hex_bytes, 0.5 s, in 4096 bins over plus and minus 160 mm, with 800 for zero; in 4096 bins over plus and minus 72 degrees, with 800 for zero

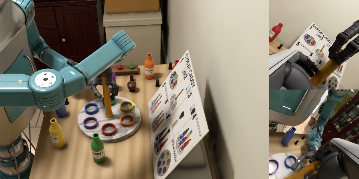R -140 820 1047, 0 100 0, -62 0 78, 25, tips 15 27 123, 21 67 125, 4 68 125. L -140 893 1052, 27 5 -96, -96 0 -27, 36, tips 15 -21 124, 21 -72 125, 4 -72 125. Base. Camera 1026, -2 64 77, 100 4 0

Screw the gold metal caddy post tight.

800800800800800800F1A8008647EB80279A7F48007B97FF8008008008008008009FB800800800800800800800800800800800800
